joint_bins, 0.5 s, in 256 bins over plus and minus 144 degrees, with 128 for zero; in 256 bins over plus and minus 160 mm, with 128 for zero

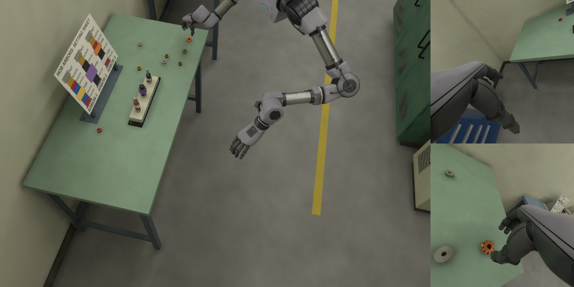R joints -38 20 94 -25 -60 107, 162 -486 80, 0 0 -100, 14 -99 0, 51, tips 15 14 124, 23 80 125, 5 80 125, -11 40 66, -27 37 59. L joints -24 56 122 30 -54 33, 408 432 305, 0 0 -100, -100 0 0, 96, tips 15 12 123, 26 -105 124, 5 -106 125, -16 -106 122, -40 -102 103. Torso joints 738. Base. Camera 965 1008 1677, -29 -41 -87, -85 53 3

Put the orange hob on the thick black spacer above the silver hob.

129 127 125 127 130 129 136 128 128 128 128 128 128 128 128 128 128 128 128 128 128 128 128 128 128 128 128 128 255 128 128 128 128 128 128 128 128 128 128 128 128 128 128 128 128 128 128 128
